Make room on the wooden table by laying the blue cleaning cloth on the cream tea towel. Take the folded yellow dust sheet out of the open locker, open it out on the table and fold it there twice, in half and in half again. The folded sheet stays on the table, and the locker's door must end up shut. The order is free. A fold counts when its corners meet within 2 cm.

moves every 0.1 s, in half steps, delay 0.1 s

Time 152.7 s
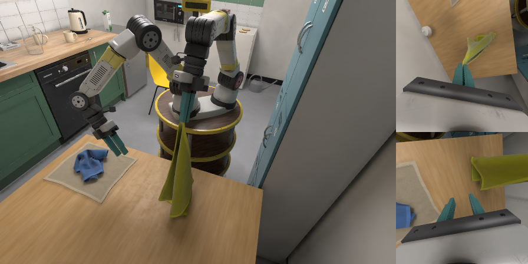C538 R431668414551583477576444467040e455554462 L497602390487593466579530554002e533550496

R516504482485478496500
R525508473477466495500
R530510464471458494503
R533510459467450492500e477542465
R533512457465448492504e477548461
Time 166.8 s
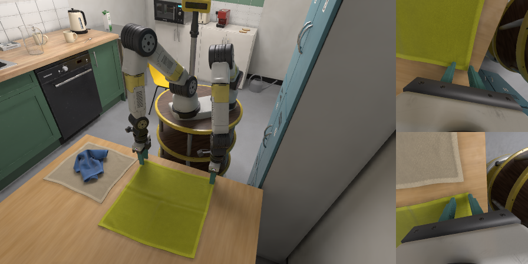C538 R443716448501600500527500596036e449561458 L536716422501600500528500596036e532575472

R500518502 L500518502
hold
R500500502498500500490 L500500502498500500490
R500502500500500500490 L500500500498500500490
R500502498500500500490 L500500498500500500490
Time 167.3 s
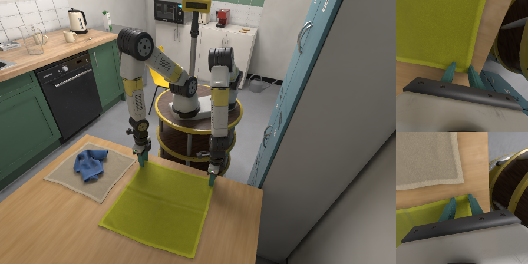C538 R443718448500600500527500596036e447563456 L536718422501600499528500596036e532577470

R499500496 L499500496
R500500498500500500490 L500500498500500500490
R499500496500500500490 L499500496500500500490
R499500496500500500492 L499500496500500500490
R500500498500500500492 L500500498
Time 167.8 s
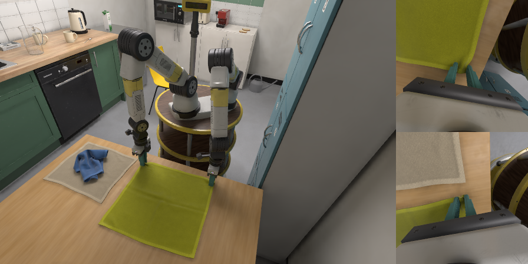C538 R443718447500600500527500596009e448563456 L536718420500600500528500596021e532577470

L500500502500500500492
L500500502500500500492
L500500502500500500492
hold
L500500502500500500492
hold
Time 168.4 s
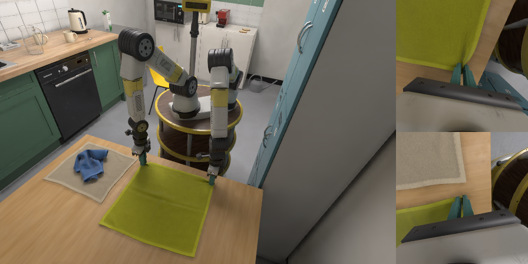C538 R443718447500600500528500596008e448563456 L536718420501600500528500596008e531578470

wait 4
R499478496 L500478498
R497454490 L499452492
R496426488 L496424488
R494404485e580434540 L494406485
R493390479e587432549 L493390479
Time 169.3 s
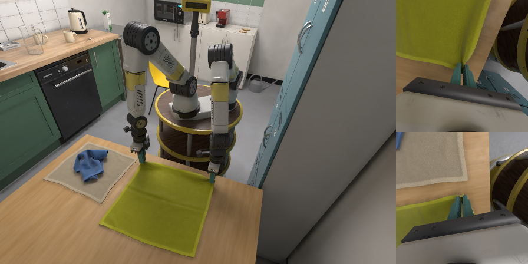C538 R442707445500600500528500596008e459551463 L535706417500600500528500596008e531570476

R494386472e573440563 L495386474
R492384473 L491384473
R490384471500500502500 L491386473
R491392473 L491394473
R491404477 L495406474
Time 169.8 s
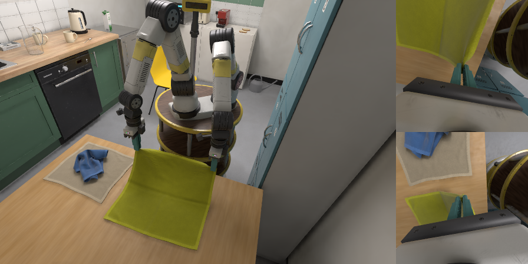C538 R440679437500600499527501596008e471539479 L533679411500600500528500596008e532561484

R492426481 L495428480
R494448487 L496448488
R499472494 L498474496
hold
R500498502
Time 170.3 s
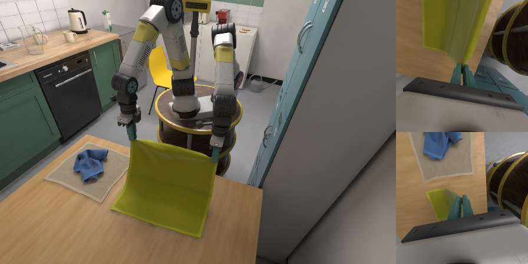C538 R439662433500600499528501596008e473536490 L531661406501600500528500596008e533558487

hold
L500498502
hold
hold
hold
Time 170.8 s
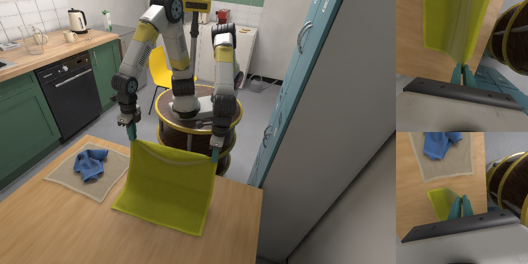C538 R438662433500600499527501596008e473536490 L531662406501600500528500596008e533558486

hold
R497522490 L499522492498500500500
R493548477 L497548478496500501500
R489568461 L493568463494500503500
R486574453 L490572453492500503500
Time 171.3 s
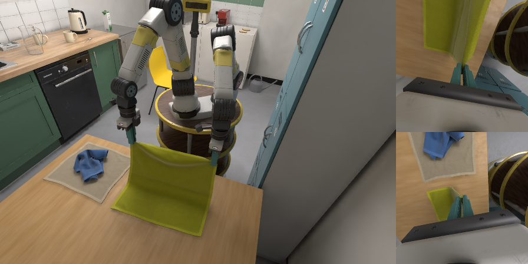C538 R438667430500600500527500596008e473538483 L531667403500600499528501596008e533561484

R485572445500500500500 L485572445486500504500
R482568440 L484570440481500506500
R482566436 L482568436479500507500
R482566436 L481564434477500507500
R484562440 L480560438479500507500
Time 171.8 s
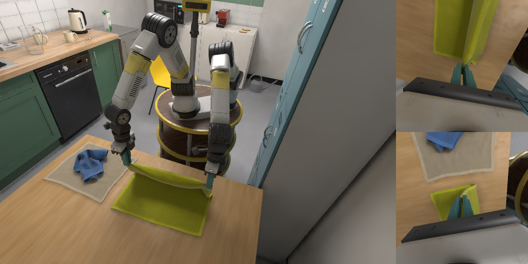C538 R433689412500600501527499596008e468555454 L526689385496599485527516595008e532577471

R485556445 L485554443479500507500
R485552447 L485554447481500506500
R485550449 L485550447482500504500
R488546457e492556455 L486544457486500504500
R489540465e495550462 L490538467
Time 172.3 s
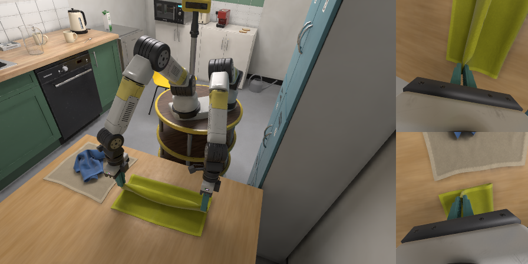C538 R429703398500600501527499596008e464567443 L522703371491595470526531591008e532587464

R492534471498498500500 L492534473
R493530477500498500511 L493530477498500500511
R496518484500500500500 L496516484
R497504490498500500524 L497502490498500500524
R497496492 L497496492
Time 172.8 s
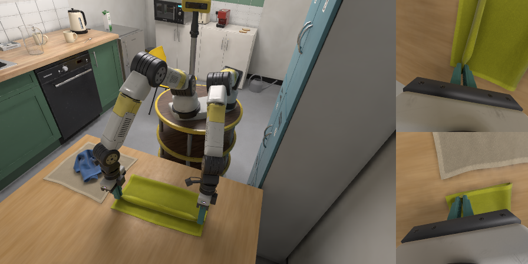C538 R427712390500600501527499596008e463578435 L520712363491594467526534590008e532599459

R497496490 L497498490
R496498484 L496498482
R493498477 L495498476
R490496469 L492496469
R489492463 L491492463
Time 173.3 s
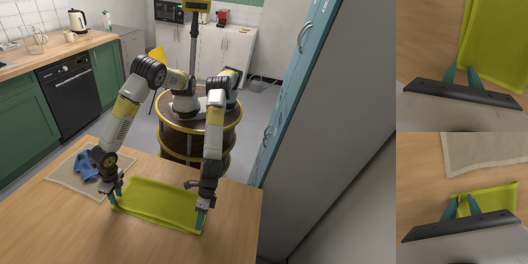C538 R425712384500600500527500596032e462581433 L518712358491594467526535590032e532606457

R489484459 L489484459
R493470461 L489468465
R522436479 L498434498500504500500
R558412497500496500500 L508408533499510496500
R594430494500478500500e560450514 L513430557499532490500
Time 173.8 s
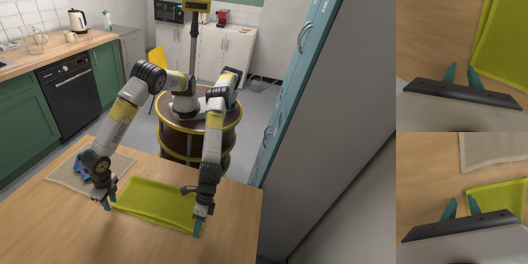C538 R427702375500600500526500596032e466577435 L517702351490594467528534590032e533603458

R615472481500458500503 L515476567500554482503
R625498472500448500500 L519504572499562478500
R625504470500446500504 L518506576499564476504e507444523
R625508472500446500500 L520506578499564476500
R625508472500448500500 L518508576499564476500
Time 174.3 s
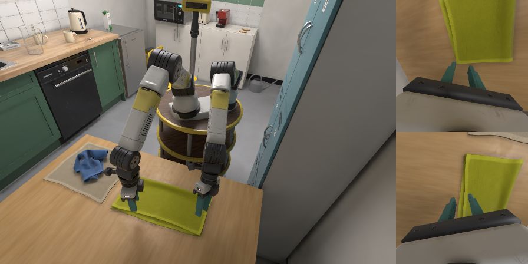C538 R455697370500600500490500600036e478573435 L520697367491595470569527567036e535586464

R625508472500448500500 L520510576499564476500
R627508472500448500500 L520510576499564478503
R627508472498448500503 L519508572501560478500
R625508472498448498500e556530483 L517506566501556480500
R616506473500452498500 L511506553500544484500
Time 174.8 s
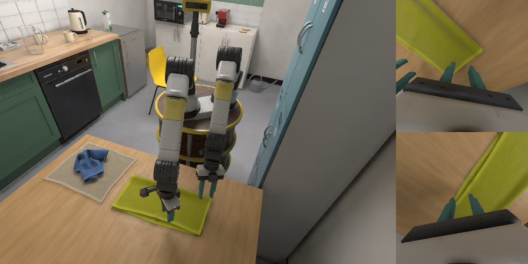C538 R489700362500600500444499583039e492577431 L525700387495596473598509515039e539574470

R606506476500456500500 L511504537499530490500
R582504481498466500500 L505502522499516494500
R559502488498476498500
R530500494500488498500
R510498501500496500500
